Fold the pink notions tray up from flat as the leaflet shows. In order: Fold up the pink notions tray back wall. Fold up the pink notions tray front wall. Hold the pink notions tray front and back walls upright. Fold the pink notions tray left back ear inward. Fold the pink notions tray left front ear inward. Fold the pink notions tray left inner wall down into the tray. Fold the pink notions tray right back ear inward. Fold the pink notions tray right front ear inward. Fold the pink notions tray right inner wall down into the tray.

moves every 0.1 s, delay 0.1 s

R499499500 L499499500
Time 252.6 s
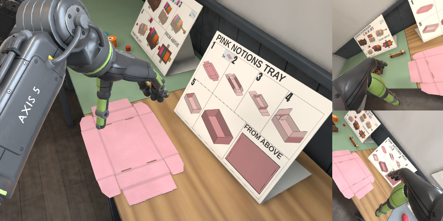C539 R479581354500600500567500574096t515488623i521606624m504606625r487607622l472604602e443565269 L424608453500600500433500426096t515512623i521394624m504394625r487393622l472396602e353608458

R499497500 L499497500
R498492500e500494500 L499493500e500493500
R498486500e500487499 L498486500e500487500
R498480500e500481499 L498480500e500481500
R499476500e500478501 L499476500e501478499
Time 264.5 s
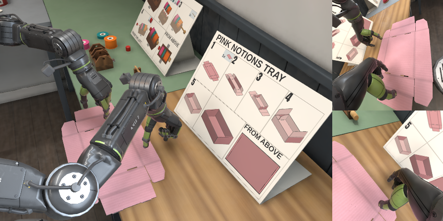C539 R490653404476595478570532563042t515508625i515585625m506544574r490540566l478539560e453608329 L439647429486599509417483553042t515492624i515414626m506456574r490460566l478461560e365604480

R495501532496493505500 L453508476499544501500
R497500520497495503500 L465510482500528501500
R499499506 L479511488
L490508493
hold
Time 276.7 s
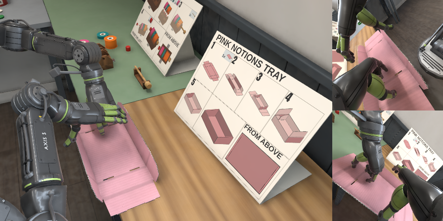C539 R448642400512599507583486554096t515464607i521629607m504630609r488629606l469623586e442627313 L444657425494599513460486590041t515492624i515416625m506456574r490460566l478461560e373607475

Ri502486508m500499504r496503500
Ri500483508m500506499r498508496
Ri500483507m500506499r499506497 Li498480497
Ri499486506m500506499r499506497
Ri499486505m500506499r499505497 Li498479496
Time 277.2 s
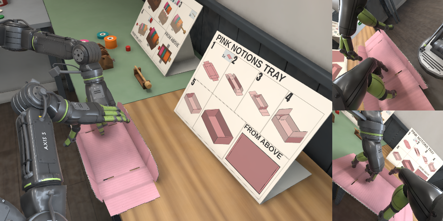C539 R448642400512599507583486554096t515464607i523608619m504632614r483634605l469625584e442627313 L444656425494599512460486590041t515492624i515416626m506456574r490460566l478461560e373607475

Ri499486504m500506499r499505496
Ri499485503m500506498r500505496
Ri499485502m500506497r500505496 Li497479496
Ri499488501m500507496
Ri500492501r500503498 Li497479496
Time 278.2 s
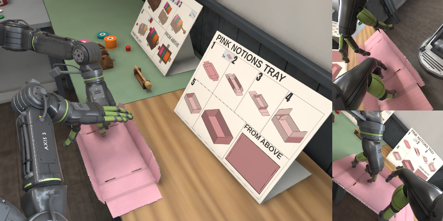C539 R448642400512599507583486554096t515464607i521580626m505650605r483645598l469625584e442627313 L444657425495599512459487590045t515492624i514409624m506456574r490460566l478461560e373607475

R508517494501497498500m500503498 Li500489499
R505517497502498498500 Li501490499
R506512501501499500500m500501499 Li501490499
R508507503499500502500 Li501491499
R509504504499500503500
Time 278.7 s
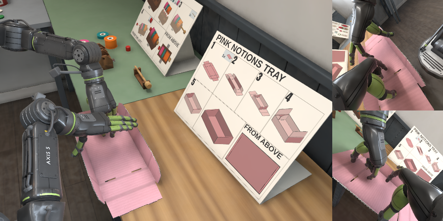C539 R452650399513599509580484557096t515464607i521580626m504653602r483645598l469625584e440628306 L445656425495599512459487590044t515492624i514410625m506456574r490460566l478461560e373607475

R509503504498500503500 Li500492499
R509503504497500504500 Li500493499
R509505503495500506500 Li501494499
R507507502495500507500 Li501494500
R504507501495501507500 Li501495500
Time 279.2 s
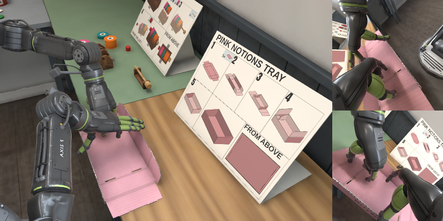C539 R456652400504600502581495558096t515463606i521580626m504653602r483645598l469625584e442626310 L445657424495599512459487590044t515492624i515411625m506456574r490460566l478461560e373607475

R502507500495501507500
R500506499496500506500 Li501495500
R498505498498500504500 Li501496500
R496503498499500501500
R494502497r500500499 Li501497501
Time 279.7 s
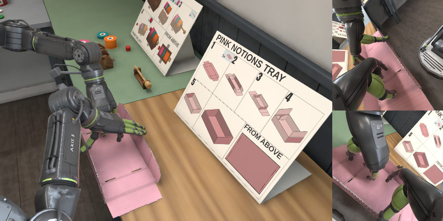C539 R456654400493600495582508557096t515463606i521580626m504654601r483646597l469625584e443625314 L445656424495599512459487590043t515492624i515412625m506456574r490460566l478461560e373607475

R493502497r499502496
R494502497m500498503r499503495 Li501497501
R495502497m500497504r499501499 Li501497500
R497503498m501495506r500498503 Li501497500
R499505498m502494507 Li501498500
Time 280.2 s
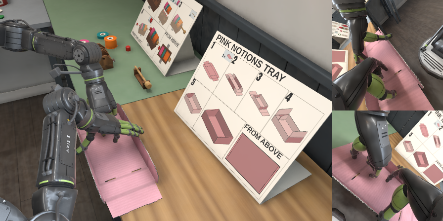C539 R453654399494600495581507558096t515463606i521580626m504655601r481648593l469625584e442626313 L445656424495599512459487590043t515492624i515412626m506456574r490460566l478461560e373607475

hold
Rm500501498r501499501
Rm499504495 Li501499500
Rm498505492
Rm498505492
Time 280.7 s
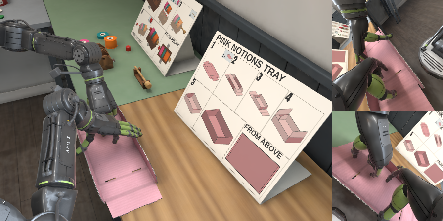C539 R453655399493600495581508558096t515463606i521580626m505654601r482645597l469625584e442626313 L445656424495599512459487590043t515492624i515412625m506456574r490460566l478461560e373607474

Rm499501498 Li501500501
Rm500498503r500500501
R502503500m501497505r500499502
R504503502m501497504 Li501500500
R504503501r499497504
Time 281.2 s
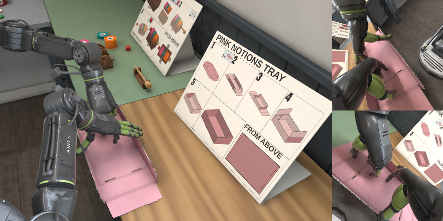C539 R453655399493600495581508558096t516463606i521580626m504654600r482646597l469625584e442626313 L445656424495599512459487590043t515492624i515413626m506456574r490460566l478461560e373607474

R502503500r499497503
Rr499500499 Li501501501
Rr499504494
Rr500505493 L496510502
Rr501502497 L496501502
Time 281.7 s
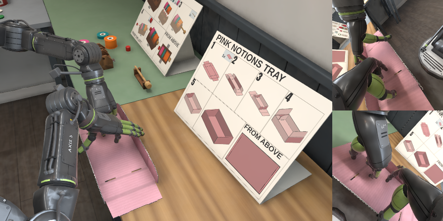C539 R454655400493600495581509558096t515463606i521580626m504653601r481646595l469625584e442626314 L445656424495599512459487590042t515492624i515413625m506456574r490460566l478461560e373607474

Rr501498502 L497489503
Rm500500501r501497504 L504474513i502503500
Rm501497504 L512463525502499501500i500501500
Rm501495506 L517468535501498500500
Rm501495506 L520480540
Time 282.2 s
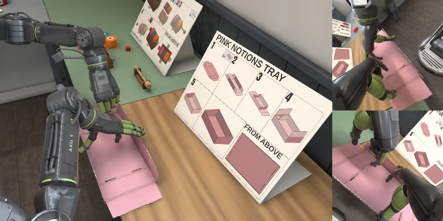C539 R454655400493600495581508558096t515463606i521580626m504653602r483645597l469625583e442626314 L448645432493599515459483589042t515492624i516414626m506456574r490460566l478461560e375602476

L523487544
Rm500499502 L523491543
L516499530
L508509514e506498497
L502517503e503504497
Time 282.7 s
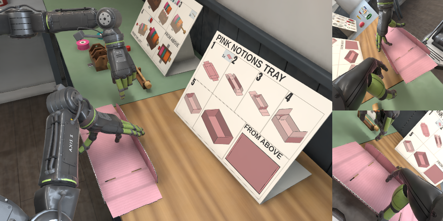C539 R454654400493600495581508558096t515463606i521580626m505652604r483645597l469625583e442626313 L458642452492599514458484589042t515492624i516414626m506456574r490460566l478461560e380596475

L500519500e500507497
L496519499e497508499
L494517498
L486511494
L479503488
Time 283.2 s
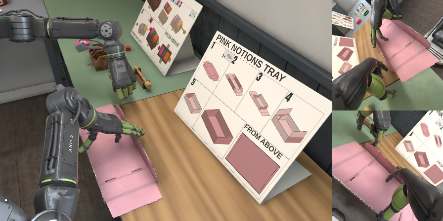C539 R454654400494600495581508558096t515463606i521580626m505652604r483645597l469625583e442626313 L457652452492599515458483589042t515492624i516414626m506456574r490460566l478461560e379599475

L477499482
Rm500505494 L480498476
Rm499506492 L487498472i500499499
L495498470
Rm500501498 L504499470
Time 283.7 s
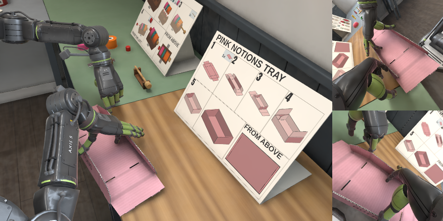C539 R454655400493600495581508558096t515463606i521580626m504655601r483645597l469625583e442626313 L448651441493599515458483589041t515492624i515416626m506456574r490460566l478461560e372602478

Ri499502499m500502498 L512500473i500497500
Ri499503499 L518500479
Ri499504499 L521500484
Ri500505499m500501498 L521500491
Ri501504500 L519499498
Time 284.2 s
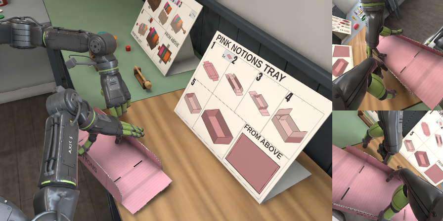C539 R454655400494600495581508558096t515463606i520581625m504655600r483645597l469625583e442626313 L456652430492599515458483589042t515492624i515413625m506456574r490460566l478461560e381603472

Ri502502501 L498498498i500501500
L472496494e481499515
Ri500497500 L456493501
Ri499496500m500504495 L451488512
Ri498501500 L447482517i503500501
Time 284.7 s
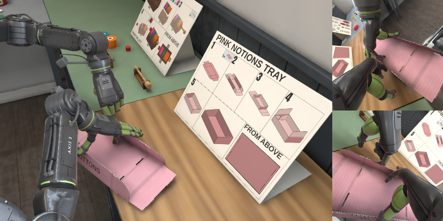C539 R453656400494600495581508559096t514464606i522576625m504653603r483645597l469626582e442627313 L447650430493599515457483589042t515492624i512414625m506456574r490460566l478461560e377602475

Rt501499500i497508500m500503497 L446476516i504500501
Ri498514499 L446481506
Rm500498502 L449491495
L460505491i500500499
L474517492i499500500
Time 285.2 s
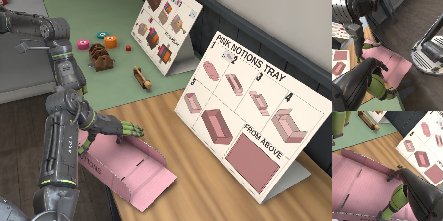C539 R454655400494600495581508558096t516462606i519585625m504655601r483645597l469626582e442626313 L420642434493599515458483589042t515492624i516414626m506456574r490460566l478461560e353597486

L490522495501500502500i499500500
L502520498503500502500
L514512504
L522504509
L528499507
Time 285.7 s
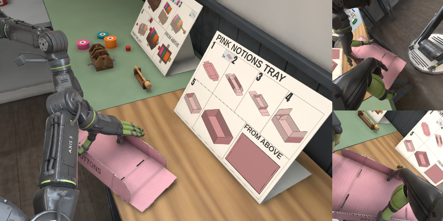C539 R454655400494600495581508558096t516462606i519585625m504654601r483645597l469626582e442626313 L420652434491598518458480589042t515492624i515414626m506456574r490460566l478461560e350600485

L530498501
L528497491501500500500
L524498483e529502489
L518498477e525502489
L511498473e521504489
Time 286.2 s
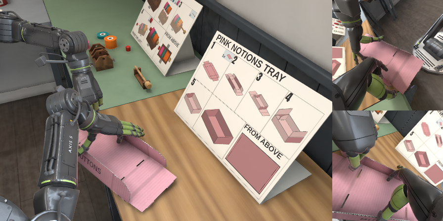C539 R454655400494600495581508558096t516462606i519585625m504654601r483645597l469626582e442626313 L434651431491598518458479588042t515492624i515414626m506456574r490460566l478461560e364602481

L503499472e515505491
L496500474
L491500479
L488501483
L502500499498500499500
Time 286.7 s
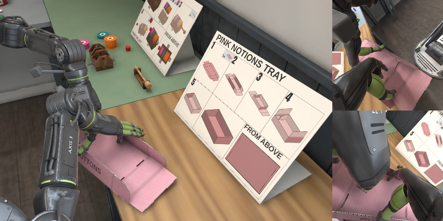C539 R454655400494600495581508558096t516462606i519586625m504654601r483645597l469626582e442626313 L434651418491598518458479588042t515492624i515414626m506456574r490460566l478461560e371605477

L521499518496500498500
L524497533494498497500
L513497540491496496500
L493496541487493493500
L475494537484489490500
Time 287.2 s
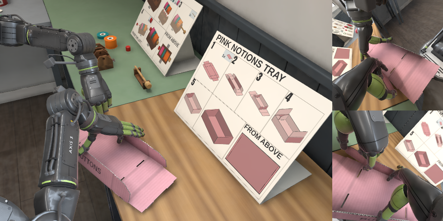C539 R454655400494600495581508558096t516462606i519586625m504654601r483645597l469626582e442626313 L441651431496600507454492588042t515492624i515414626m506456574r490460566l478461560e367604479

L469494528483488489500
L473495516483489488500
L478496509483489487500
L481496508484490488500
L487497505489493492500
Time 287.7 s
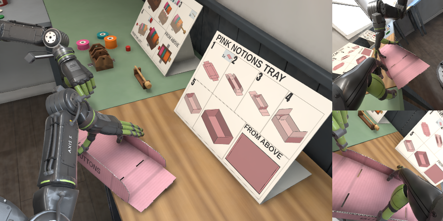C539 R454655400494600495581508558096t516462606i519586625m504654601r483645597l469626582e442626313 L428648442520595477439530573042t515492624i515414626m506456574r490460566l478461560e335603485

L495499501
hold
hold
hold
hold
L499498498
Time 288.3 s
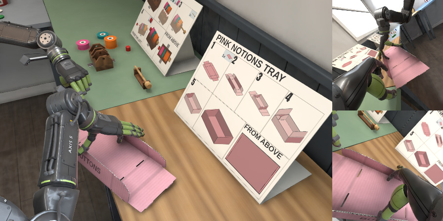C539 R454655400494600495581508558096t516462606i519586625m504654601r483645597l469626582e442626313 L426648443525592472438538568042t515492624i515414626m506456574r490460566l478461560e327602485

L499498497
hold
hold
L507500486507498507500
L515500473514496514500
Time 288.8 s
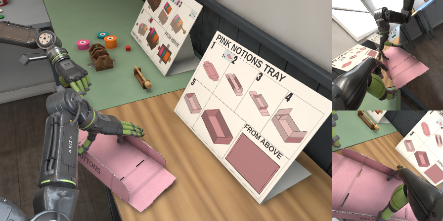C539 R454655400494600495581508558096t516462606i519586625m504654601r483645597l469626582e442626313 L426648442524593473437536569042t515492624i515414626m506456574r490460566l478461560e327602485

L523501467517494516500
L526504471516493515500
L525506477515493514500e557508489
Re502498498 L520507485512494512500
L513504495507495507500
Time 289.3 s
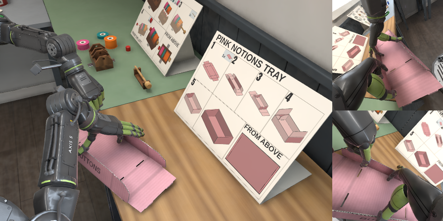C539 R454655400494600495581508558096t516462606i519586625m504654601r483645597l469626582e442626313 L437651429497600501425497566042t515492624i515414626m506456574r490460566l478461560e353605483

L509502504
Rm500499501 L512501508500503500500
L517500508500507500500m500501500
L520500507500509500500
L521501507500510499500
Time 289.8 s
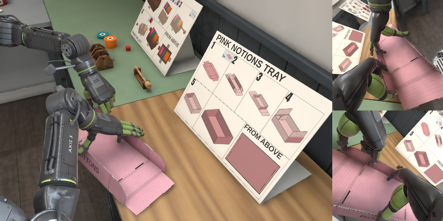C539 R454655400494600495581508557096t516462606i519587624m504653602r483645597l469625583e443626313 L445652432493600505428492569041t515492624i516415626m506456574r490460566l478461560e363605480

L521501507501510499500
L520500505501509500500i498499499
L519500504500508500500
L517501504500507499500i497498499
L511500503501504499500
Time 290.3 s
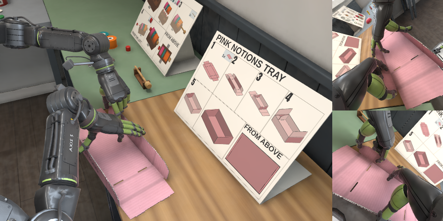C539 R455654400493600495582508557096t517462606i519587624m503654600r482647595l469625583e443625313 L455653434494600506442492581041t515492624i517415625m506457574r490460566l478461560e374605475

Rm502498503r501496505 L504500502i496499500
Rm503496505r502494508 Lm500499500
Rm504494507r503493509 Li496499500
Rm505492509r503492510 Li496498499
Rm505492509r504489512 Li496498499
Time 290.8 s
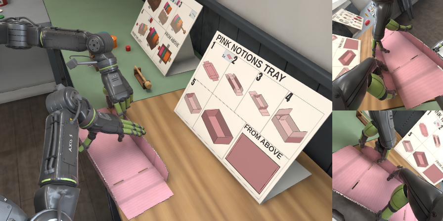C539 R455654400494600496582507557096t518462606i519587624m505654602r482646596l469625583e443625313 L457653434495600506444492583042t515492624i516415626m506456574r490460566l478461560e376605474

Rr504491509
Li495498500
hold
hold
hold
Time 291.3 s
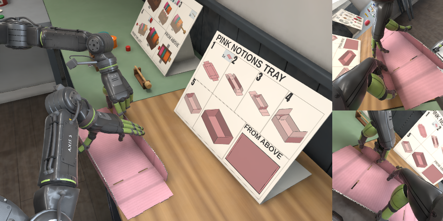C539 R455654400496600496582506556096t518462606i519587624m507651605r484643600l469625583e443625313 L457653434495600506444492583042t515492624i515415626m506456574r490460566l478461560e376605474

Li496498499
hold
R495506499499500502500
R493505499499502502500 Lm500501500
R491505499499504502500
R490505500499504502500m496503496r498503497
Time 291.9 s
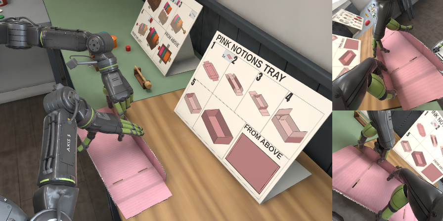C539 R454654400496600497584505554096t517462606i519587624m508651605r484642600l469625583e442626314 L457653434495600506444492583042t515492624i514414625m506456574r490460566l478461560e376605474

R491505500499504502500m493505492r496505494
R492504500499504502500m490505492r495506492 L499500501i498498499
R495502499499503502500m491503494r496502497 L492502496502502502500
Rm498500500r497497503 L484504491505505503500i499499500
Rm504498504r501495506 L484508490506506503500i500499500
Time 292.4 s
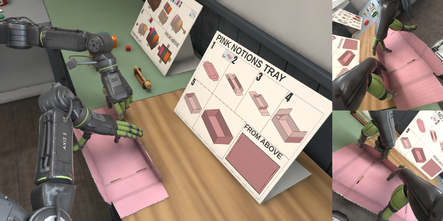C539 R451655400494600496587507548096t515463606i519587624m497657596r479649592l469625583e441628316 L455653434494599508446490584042t515492624i513414625m506457574r490460566l478461560e376604474

Rm507497506r503496505 L489511493505505503500i501499500m500499500
R499493499502502497500 L495511496503503503500m500499501
R498486499504504493500r502500501 L499510498i501499500
R497484496504501492500m501499501 Lm500499501
R497486492503496493500 L498507499
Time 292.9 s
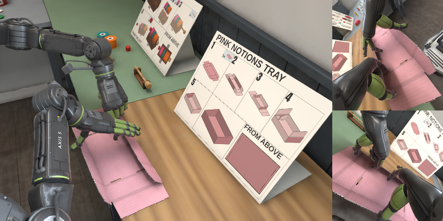C539 R451651400500600500589500545096t515463606i519587624m504654602r482645597l469625584e440628316 L452656432492599514452484586041t515492624i515415625m506457574r490460566l478461560e377605473

R493492487502494496500 Li500498501
R487498484501495499500
R488507485499496503500 Li500497501
R493514488497497505500
R498516493496499505500e500500493 Li500496500
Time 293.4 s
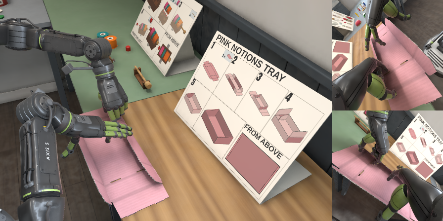C539 R446651394502600501585498553096t515463606i519587624m504653602r482645598l469625584e440628308 L452656431493599513452485586041t515492624i515416626m506456575r490460566l478461560e377605473

R500516498497500504500 Li500495500
R501514500499500503500
R499512500 Li500494500
R499511499m500498502r500499500
R498511498499500501500m500496505r500499500
